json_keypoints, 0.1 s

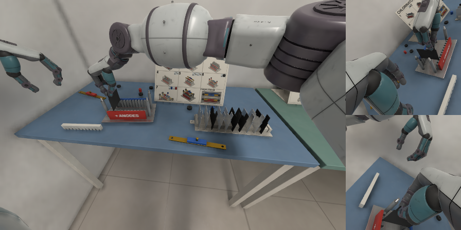R 577 469 151, 2 15 -99, -16 98 15, 0, tips 21 51 152, 25 66 154, 8 56 79. L 470 661 206, 0 0 -100, -97 26 0, 50, tips 22 -23 153, 30 -93 154, 6 -93 154. Camera 259 31 410, 71 28 -65, 37 -93 0
{"right": {"points": [575.4, 450.7, 269.7, 579.0, 459.2, 149.7, 575.9, 478.7, 152.6], "thumb": [21.1, 50.9, 152.4], "index": [25.0, 65.7, 154.5], "middle": [8.4, 55.9, 79.0]}, "left": {"points": [470.0, 661.5, 325.6, 436.4, 670.4, 205.6, 504.0, 652.1, 205.7], "thumb": [21.7, -22.7, 153.1], "index": [29.6, -92.8, 154.4], "middle": [6.0, -93.5, 154.3]}}

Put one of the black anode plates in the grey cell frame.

{"right": {"points": [574.4, 450.3, 264.7, 578.1, 458.8, 144.7, 575.0, 478.4, 147.6], "thumb": [29.3, 81.0, 138.4], "index": [30.9, 35.0, 138.8], "middle": [8.4, 55.1, 79.6]}, "left": {"points": [470.1, 661.3, 325.7, 436.4, 670.3, 205.6, 504.1, 651.9, 205.8], "thumb": [21.7, -22.5, 153.4], "index": [29.6, -92.2, 154.8], "middle": [5.9, -93.4, 154.0]}}
